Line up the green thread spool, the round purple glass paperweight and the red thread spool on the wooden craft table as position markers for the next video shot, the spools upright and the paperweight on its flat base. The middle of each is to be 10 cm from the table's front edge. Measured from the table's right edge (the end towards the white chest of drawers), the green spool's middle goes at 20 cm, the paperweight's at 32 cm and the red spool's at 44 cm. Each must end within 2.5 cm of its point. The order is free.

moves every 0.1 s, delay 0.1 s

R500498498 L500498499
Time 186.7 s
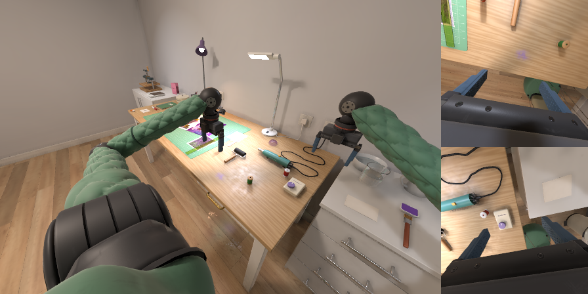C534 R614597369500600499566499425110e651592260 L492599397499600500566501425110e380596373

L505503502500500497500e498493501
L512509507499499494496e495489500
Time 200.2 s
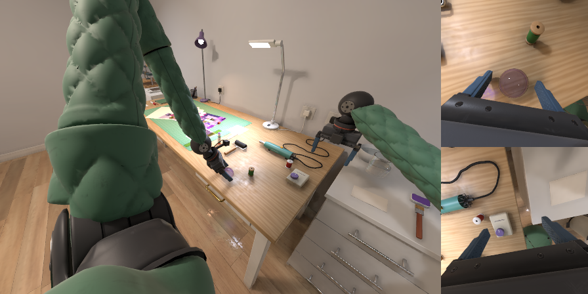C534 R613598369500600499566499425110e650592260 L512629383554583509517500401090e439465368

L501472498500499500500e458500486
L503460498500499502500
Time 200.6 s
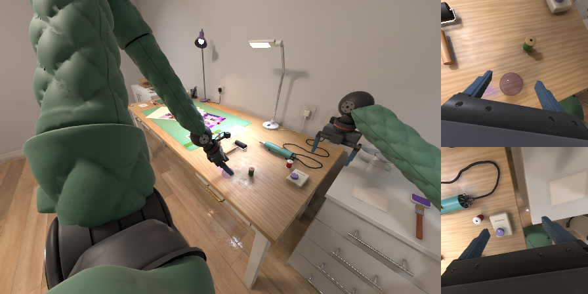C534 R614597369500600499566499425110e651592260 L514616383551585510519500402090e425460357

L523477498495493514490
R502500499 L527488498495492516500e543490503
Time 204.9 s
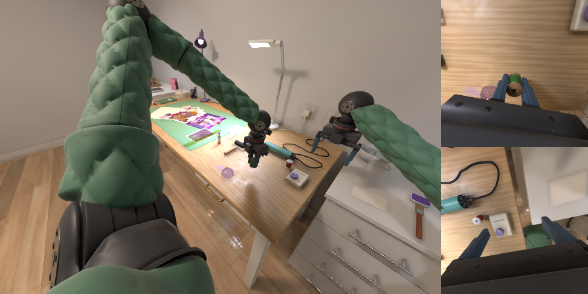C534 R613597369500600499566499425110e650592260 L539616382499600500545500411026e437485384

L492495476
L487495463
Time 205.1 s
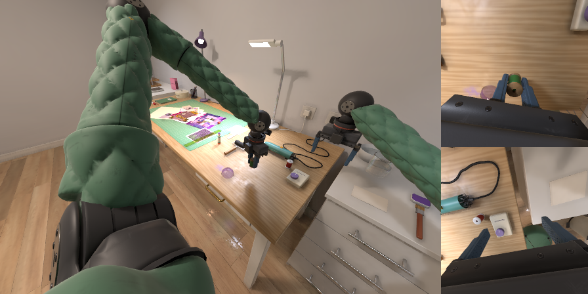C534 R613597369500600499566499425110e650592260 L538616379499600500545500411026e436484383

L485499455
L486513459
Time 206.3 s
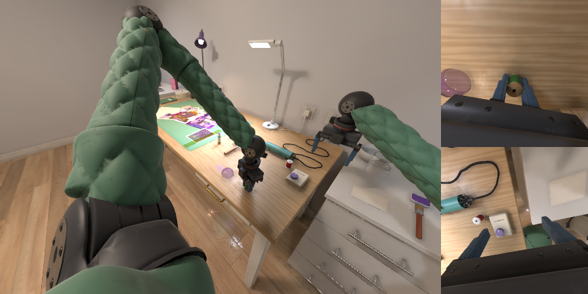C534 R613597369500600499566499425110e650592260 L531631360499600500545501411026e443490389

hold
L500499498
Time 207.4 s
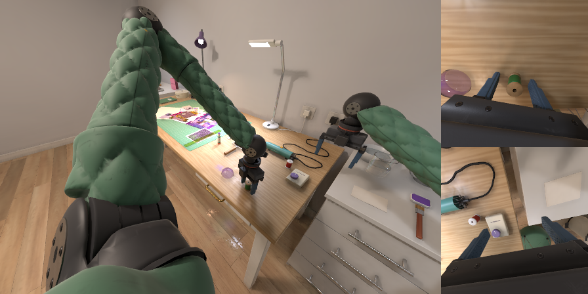C534 R617597364500600499566499425110e658583251 L532628360499600500545500411060e439489387

R518497477e518478475 L510456505500495500500
R520498477e518477474 L523462513500489500500
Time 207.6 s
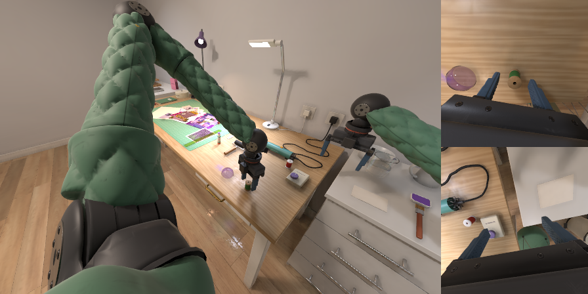C534 R621598360500600499566499425110e662580246 L533621361499600500547500412060e436486385

R519499478e516478475 L534475519500484500500
R519498479e514477476 L539485523500482500500e534497505
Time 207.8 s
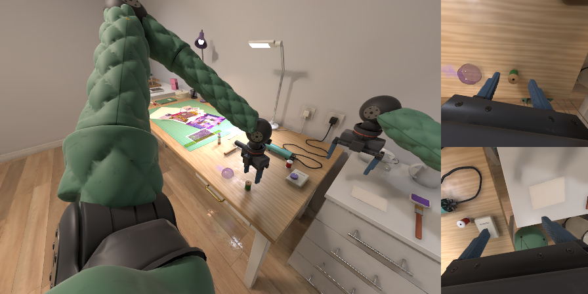C534 R626597355500600499566499425110e666574240 L541612366499600500557500418060e439483384

R518499480e513477477 L537492522501481500500e529510513
R514498483e510477480 L532496519501481500500
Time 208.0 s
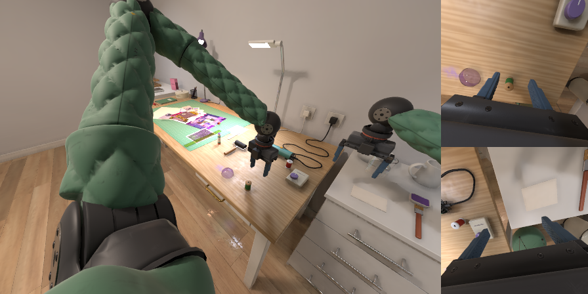C534 R629598351500600499566499425110e668569235 L548611371499600500568501426060e444484385

R511497486e508478484 L531498518500481499500e527516514
R506497490 L531498517500481499500e527518514
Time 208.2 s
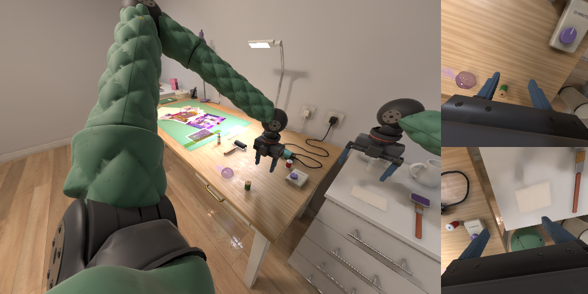C534 R632598348500600499566499425110e670564230 L554611375499600500577501436060e449486387

R502499495 L530500517500481500500e528517512
L533498517501481500500e529518513
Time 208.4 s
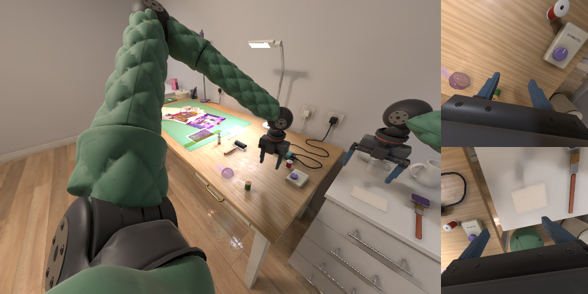C534 R633598347500600499566499425110e671563229 L559611378499600499583500445060e453489389

L532498517501481500500e529517512
R500498499 L532499518500481499500
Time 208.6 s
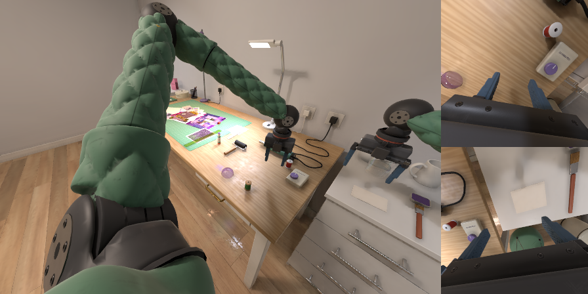C534 R633598347500600499566499425110e671563229 L567611382499600500591501459060e458492391

L534500519500481499500e538507504
L538501520501481500500e537519509
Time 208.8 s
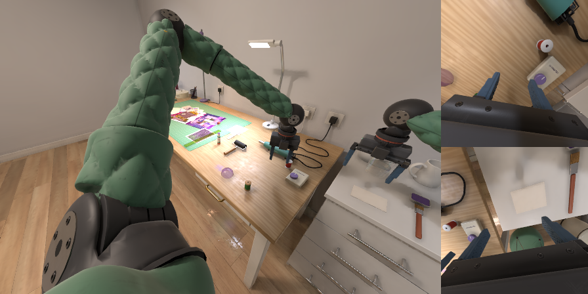C534 R633598347500600499566499425110e671563229 L572611385499600499595501469060e464492392

L538504520501482500500
L534508519500486499500
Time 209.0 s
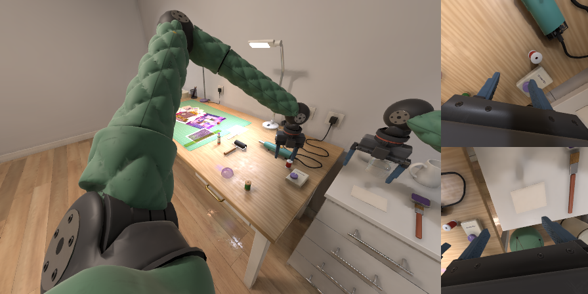C534 R632597347500600499566499425110e671563229 L580611390499600499598501483060e471496394

L527510515500491499500
R499498498 L515512508
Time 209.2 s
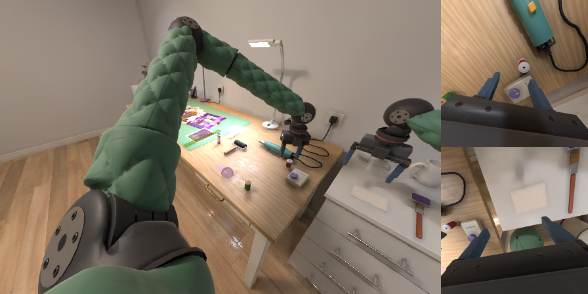C534 R632597347500600499566499425110e671562229 L587614394499600499600501493060e476497393

L505512503
L499507500
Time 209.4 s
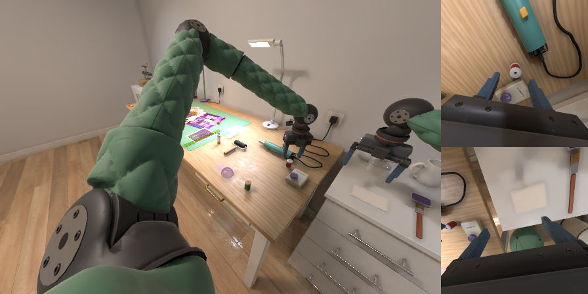C534 R632597347500600499566499425110e670562229 L589616395499600499600501494060e479498394

hold
hold
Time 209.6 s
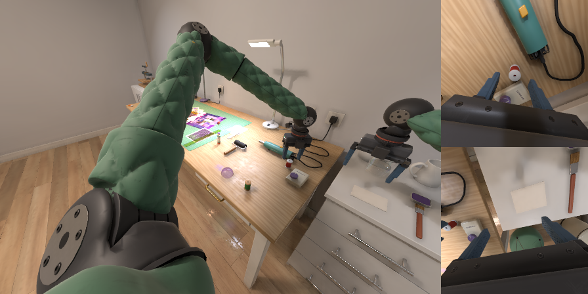C534 R632597347500600499566499425110e671562229 L589618395499600499600501494060e479499394

hold
hold
R500498498 L500498498
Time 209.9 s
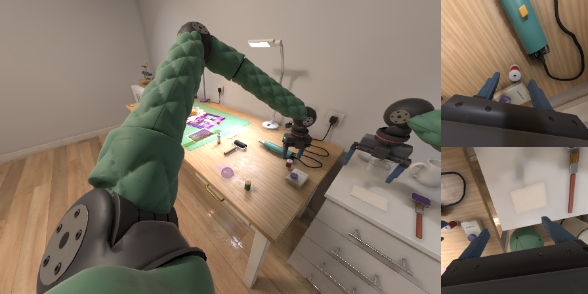C534 R632597347500600499566499425110e671562229 L589618395499600499600501494060e479498394

hold
R500497498
hold
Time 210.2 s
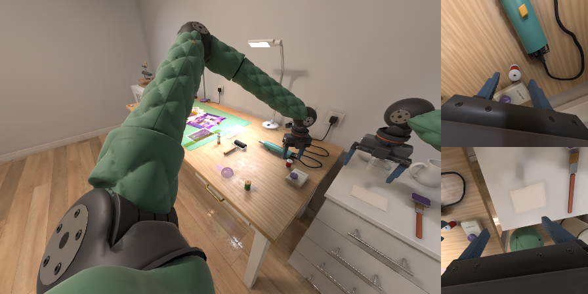C534 R632597347500600499566499425110e671562229 L589618395499600499600501494060e479498394

hold
hold
L500506499
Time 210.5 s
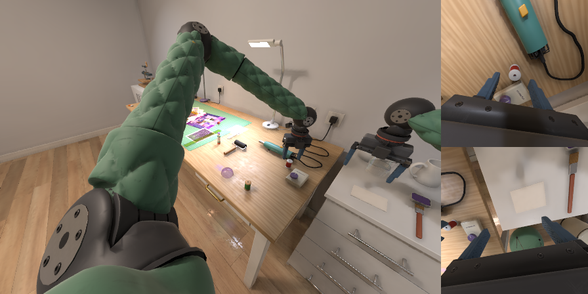C534 R632597347500600499566499425110e671562229 L589618395499600499600501494060e479498394

L500515499e513515506
L500523499
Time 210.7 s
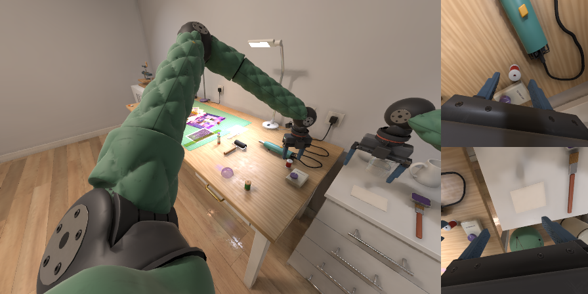C534 R632597347500600499566499425110e671562229 L589620395499600499600501494060e480500395

L499525499
L499520499
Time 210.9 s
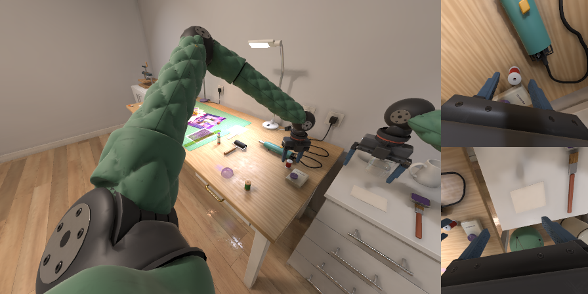C534 R632597347500600499566499425110e671563229 L589625395499600499600501494060e482503396

L499514499
R499498498 L500506499
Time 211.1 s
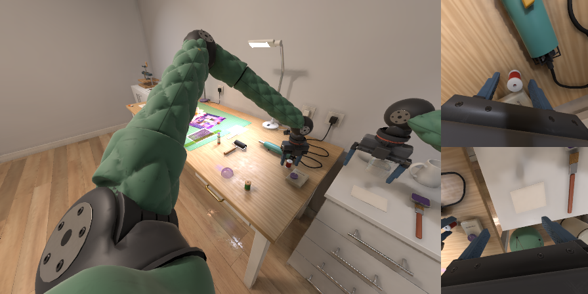C534 R632597346500600499566499425110e671562229 L589630395499600499600501494060e483504396

hold
hold
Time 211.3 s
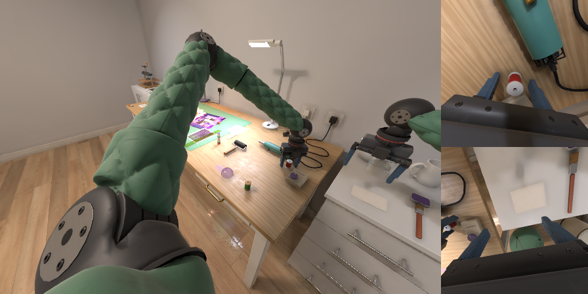C534 R632597346500600499566499425110e671562229 L589631395499600499600501494060e483504396

L499498499500499500460
L499498499500500500460
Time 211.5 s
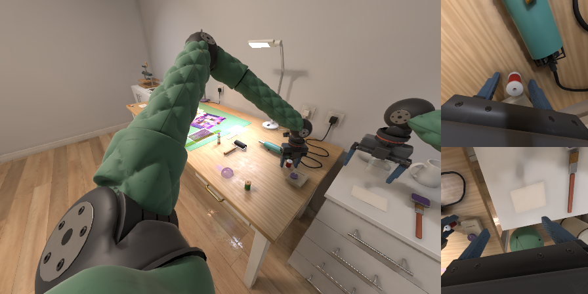C534 R632597346500600499566499425110e671563229 L589631395499600499600501494060e483504396

L500498499500500500460
L500498499501500500460
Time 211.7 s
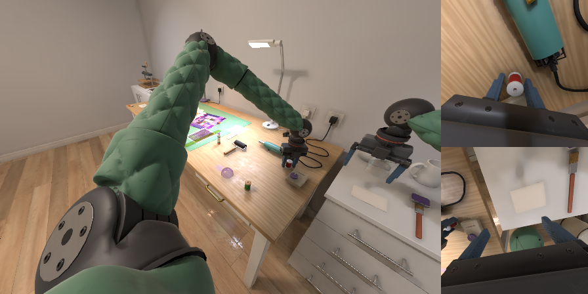C534 R632597346500600499566499425110e671563229 L589631395499600499600501494027e483504396

L500499499501500500490
L500499499500500500490
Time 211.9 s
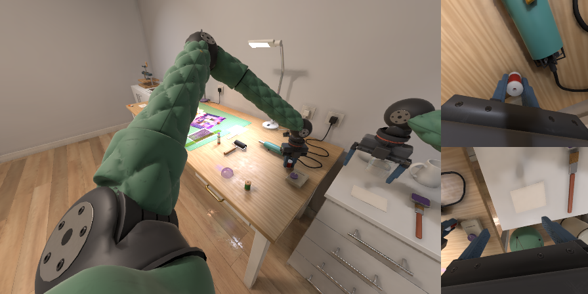C534 R632597346500600499566499425110e671563229 L589631395499600500600501494026e483504396

L500497499500500500490
L499490499
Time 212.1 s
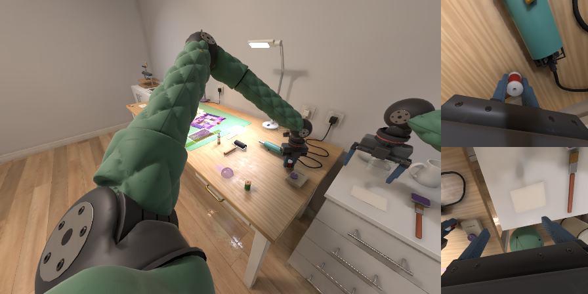C534 R632597346500600499566499425110e671563229 L589631395499600499600501494026e483504396

L499480499
L499470498
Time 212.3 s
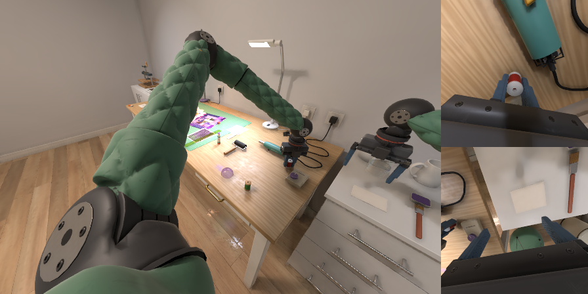C534 R632597346500600499566499425110e671563229 L589627395500600500600500494026e482503395

L499466498
L500470499
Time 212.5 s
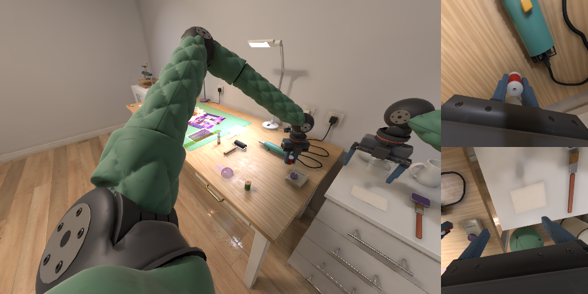C534 R632597346500600499566499425110e671563229 L589621395500600500600500494026e479500395

L501479499
L501489500
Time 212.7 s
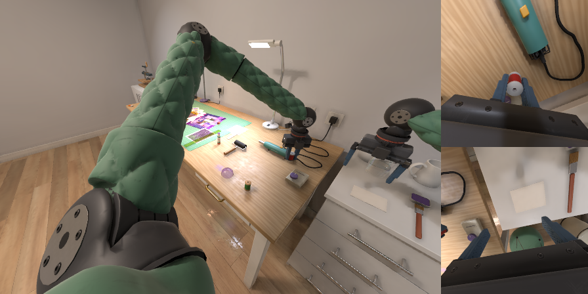C534 R632597346500600499566499425110e671563229 L589617395500600500600500494026e478498394

hold
L500498499
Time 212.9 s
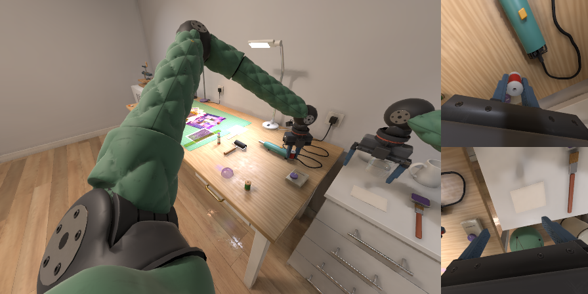C534 R632597346500600499566499425110e671563229 L589616396499600499600501494026e478498394

hold
L498498498
L488496499
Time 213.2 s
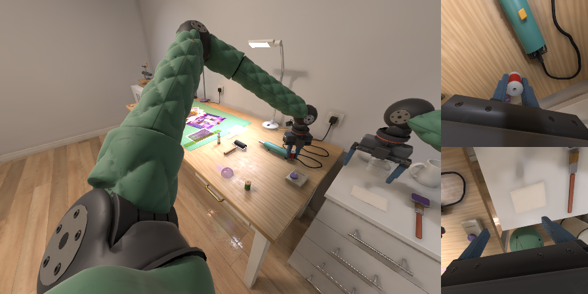C534 R632597346500600499566499425110e671563229 L589616395499600500600501494026e478498394

L476494500
L462493502e467507506
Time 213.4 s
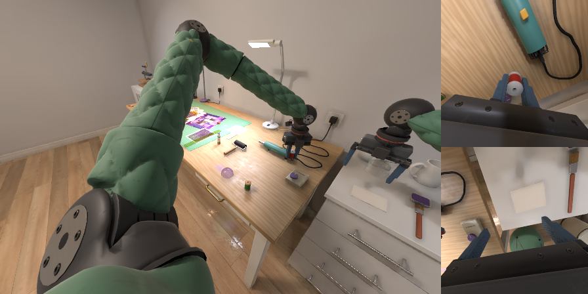C534 R632597346500600499566499425110e670563229 L584615396499600500600500494026e473497394

L451494505
L443496505
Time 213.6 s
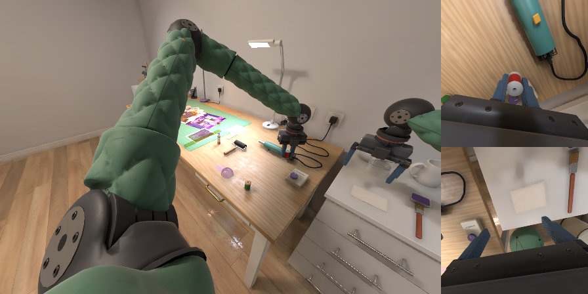C534 R632597346500600499566499425110e671563229 L575614397500600500600500494026e462498395

R500499499 L441496504
L440497504
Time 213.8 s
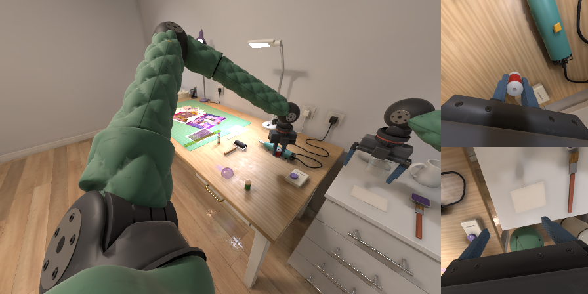C534 R632597346500600499566499425110e671563229 L563614398500600500600500494026e450499395

L442498505
L442498505
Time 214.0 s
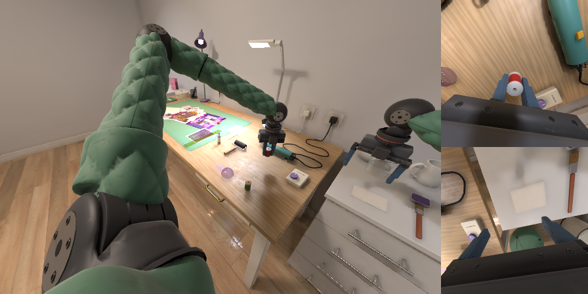C534 R632597346500600499566499425110e671563229 L554613399500600500600500494026e437502394

L440497505
L438497505e435532491
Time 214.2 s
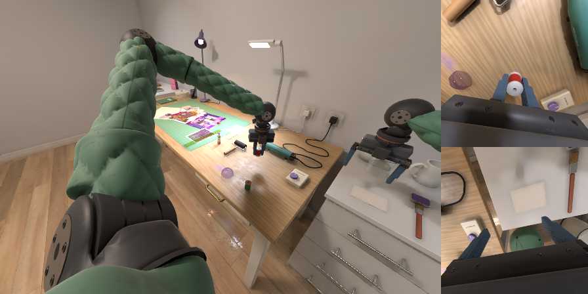C534 R633597347500600499566499425110e671563229 L542613400500600499600500494026e423506392

L439497506
L447498505
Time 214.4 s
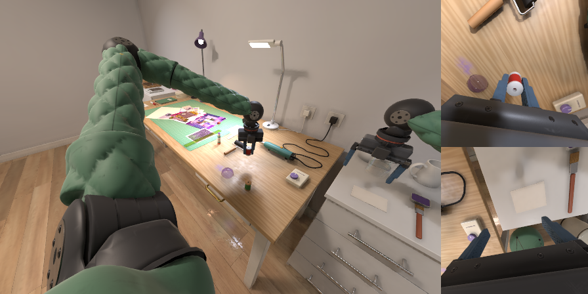C534 R633597347500600499566499425110e671563229 L527613401500600499600500494026e408515389

L454497504
L461498503
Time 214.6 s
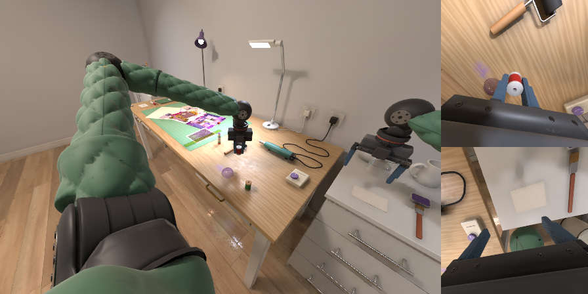C534 R633597346500600499566499425110e672563229 L520613402500600499600500494026e396525386

L470499503
L479500502e483533495
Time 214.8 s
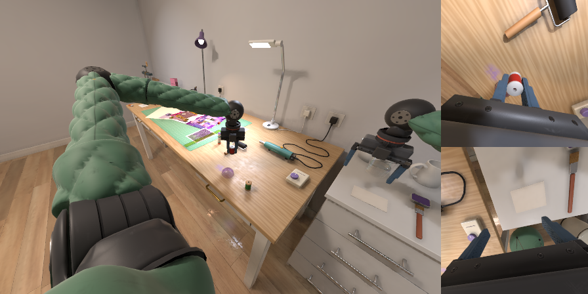C534 R633597347500600499566499425110e672563229 L513613403500600499600500494026e388536384

Re499499503 L483500501
L483500500e487547496
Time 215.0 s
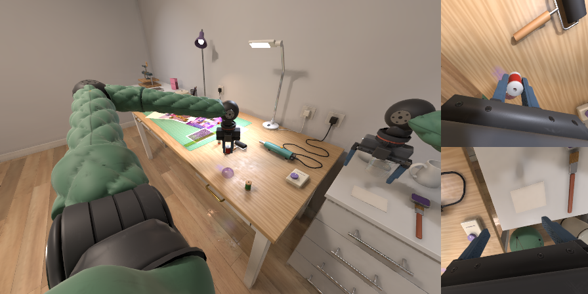C534 R633597347500600499566499425110e672562229 L509613404500600499600500494026e384545382

L483500499
L484501499
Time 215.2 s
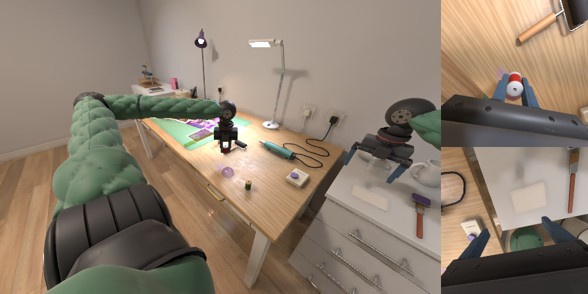C534 R633597347500600499566499425110e672562229 L506614404500600499600500494026e381562381

L486503499
L486502500
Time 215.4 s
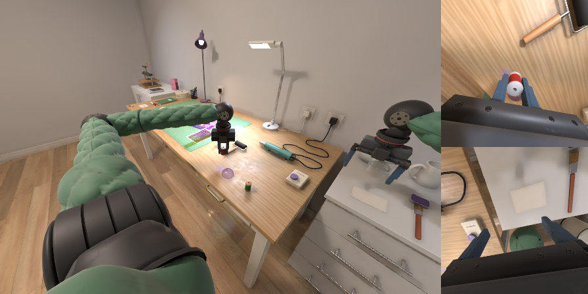C534 R633598346500600499566499425110e672562228 L503615404500600499600500494026e380576379

L481508500
L473517501
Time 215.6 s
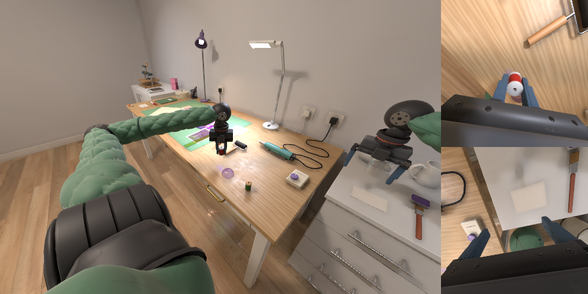C534 R633598346500600499566499425110e672562228 L501616404500600500600500494026e379585376

L471526502e487544476
L480529502e487511485
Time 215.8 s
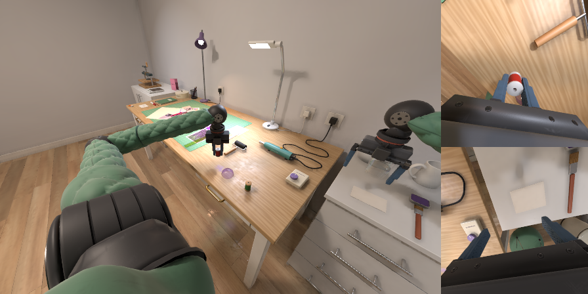C534 R633598347500600499566499425110e672562229 L495620405500600499600500494026e376597370

L492527501
L499519500
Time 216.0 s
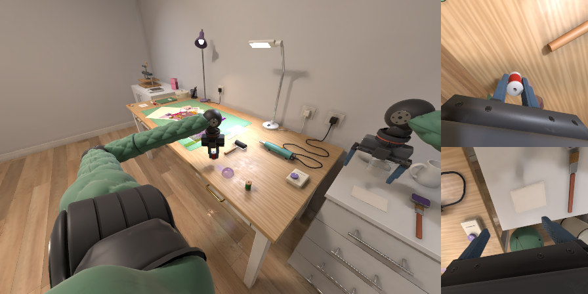C534 R633597347500600499566499425110e672562229 L492626405499600499600501494026e374596368

L500512500
hold
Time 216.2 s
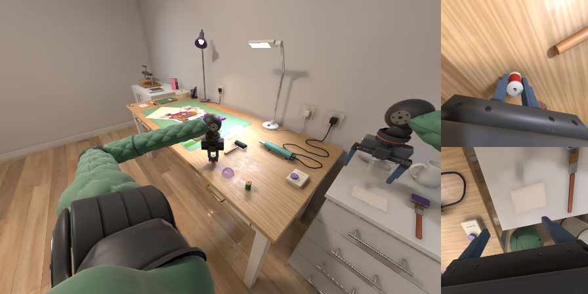C534 R633597347500600499566499425110e672562229 L492630406499600500600501494026e373597367

hold
hold
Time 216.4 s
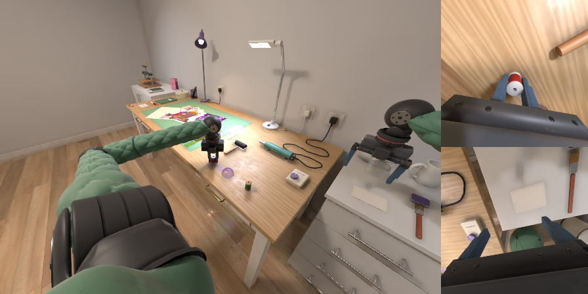C534 R633597347500600499566499425110e672562229 L491631406499600500600501494026e373597367

hold
L500499499
hold
